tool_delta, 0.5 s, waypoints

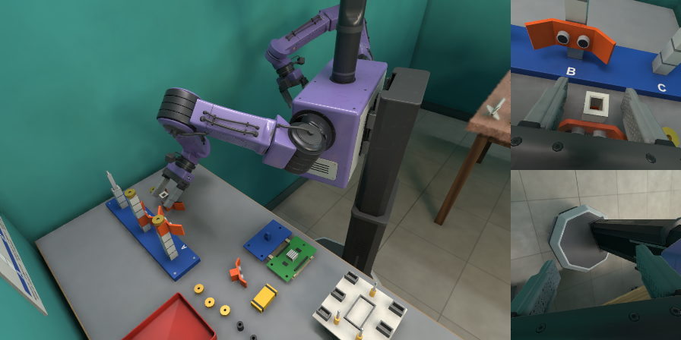R 149 566 1082, 43 87 -23, 67 -48 -56, 94. L -353 702 708, -58 54 -61, -72 0 69, 66. Base. Camera 758, -4 64 77, 100 6 0

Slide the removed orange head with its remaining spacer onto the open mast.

R500500500 L491500526 B500500500
